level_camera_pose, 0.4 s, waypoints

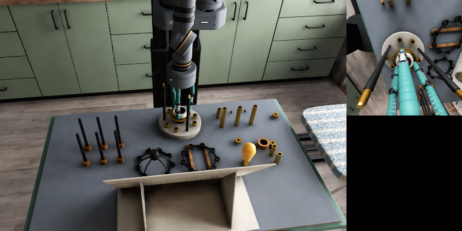R 32 769 843, 0 100 0, 70 0 -71, 54. Base. Camera 863, 0 69 72, 100 -1 0
R508692461500600500570500429054 B500500500

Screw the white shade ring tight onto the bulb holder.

R508692461500600500570500428045
